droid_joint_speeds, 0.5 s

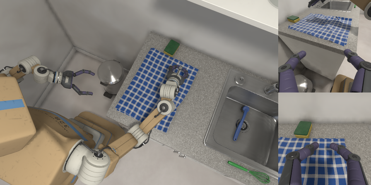R joints 32 15 17 86 -35 -58 114, 628 -422 1019, 84 -5 -54, -6 -100 -1, 25, tips 0 -22 146, 0 20 147. L joints 30 21 -39 130 -63 -40 162, 336 -27 1030, 37 -80 -47, -91 -42 0, 92, tips 0 55 146, 0 -54 147. Torso joints 556. Camera 142 -389 1956, 27 12 -96, 43 -90 1

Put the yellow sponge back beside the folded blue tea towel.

[0.28, -0.06, -0.65, -0.15, 0.64, -0.04, -0.02, 0.55, 0.000, -0.008, 0.000, 0.000, 0.008, 0.000, 0.00, 0.00, 0.00, 0.00, 0.00, 0.00, 0.01, 0.27, 0.000, 0.000, 0.000, 0.000, 0.000, 0.000, -0.001]
